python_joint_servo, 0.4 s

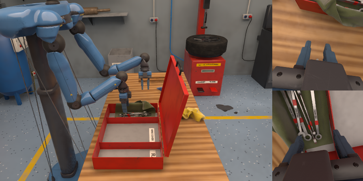R joints -21 2 115 -1 -114 25, 417 -94 102, 5 0 -100, -8 -100 0, 72. L joints -3 21 93 24 -111 -78, 550 106 145, 0 -38 -93, -100 0 0, 32. Torso joints 764. Base. Camera 547 -1281 834, -4 89 -45, 100 3 -4
right.servo_j([-0.361, 0.026, 2.005, -0.023, -1.984, 0.435])
right.gripper.move(0.072)
left.servo_j([-0.054, 0.372, 1.626, 0.416, -1.945, -1.354])
left.gripper.move(0.032)
torso.move(0.764)
base.move(0.000, 0.000, 0.000)

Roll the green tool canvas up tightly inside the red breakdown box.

right.servo_j([-0.352, 0.045, 1.980, -0.019, -1.983, 0.439])
right.gripper.move(0.075)
left.servo_j([-0.054, 0.373, 1.623, 0.415, -1.944, -1.354])
